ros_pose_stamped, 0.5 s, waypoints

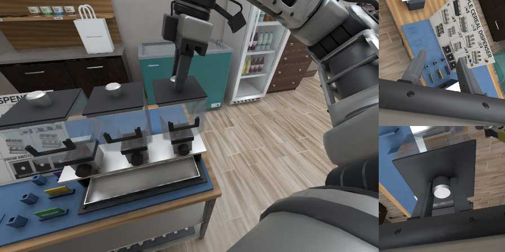R 392 -176 371, 7 25 -97, -96 27 0, 29. L 411 354 511, 58 27 -76, 62 -76 20, 51. Base. Head -31 43. Camera 112 -42 516, 63 -38 -68, -51 -86 0
right_pose: {position: {x: 0.3916, y: -0.1763, z: 0.3711}, orientation: {x: -0.600, y: 0.790, z: 0.078, w: 0.105}}
right_gripper: {position: 0.0286}
left_pose: {position: {x: 0.4109, y: 0.3541, z: 0.5111}, orientation: {x: -0.873, y: -0.347, z: -0.342, w: 0.021}}
left_gripper: {position: 0.0505}
base: {forward: 0.0000, left: 0.0000, turn_left: 0.000}
head: {pan: -0.534, tilt: 0.742}

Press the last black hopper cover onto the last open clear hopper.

right_pose: {position: {x: 0.3910, y: -0.1761, z: 0.3693}, orientation: {x: -0.600, y: 0.790, z: 0.078, w: 0.105}}
right_gripper: {position: 0.0496}
left_pose: {position: {x: 0.4107, y: 0.3543, z: 0.5110}, orientation: {x: -0.873, y: -0.347, z: -0.342, w: 0.021}}
head: {pan: -0.532, tilt: 0.742}
